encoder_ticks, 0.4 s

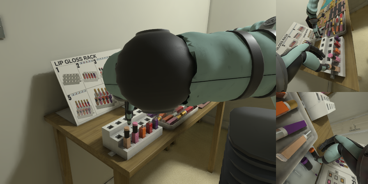R joints 67 55 -78 82 94 -31 -33, 597 -185 42, 35 -12 -93, 31 95 0, 25, tips 13 21 105, 18 58 105, 3 59 105. L joints 82 65 -85 107 106 -42 0, 487 124 139, -1 0 -100, -41 91 0, 24, tips 13 -21 105, 18 -57 105, 4 -58 106. Torso joints 246. Base. Camera 224 652 466, 37 -85 -37, -92 -40 0
2813,2669,1166,2977,3115,1690,1671,25,13,21,105,18,58,105,3,59,105,2985,2788,1086,3264,3252,1568,2053,24,13,-21,105,18,-57,105,4,-58,106,246,0,0,2048

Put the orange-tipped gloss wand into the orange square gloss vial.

2813,2668,1166,2977,3115,1690,1671,25,13,21,105,18,58,105,3,59,105,3008,2820,1048,3326,3012,1581,2416,24,13,-21,105,18,-57,105,4,-58,106,246,0,0,2048
